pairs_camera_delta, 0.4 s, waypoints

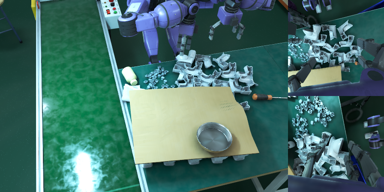R 219 -265 1597, -8 77 63, 22 -61 76, 72. L 409 -304 1455, -1 63 78, 97 -18 15, 128. Camera 1185, 1 -63 -78

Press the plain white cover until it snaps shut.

R: position x=-1 y=+4 z=+4 rotation rx=+0.1 ry=+0.5 rz=+0.7 | L: position x=+0 y=+0 z=+0 rotation rx=-0.1 ry=-0.2 rz=+0.0
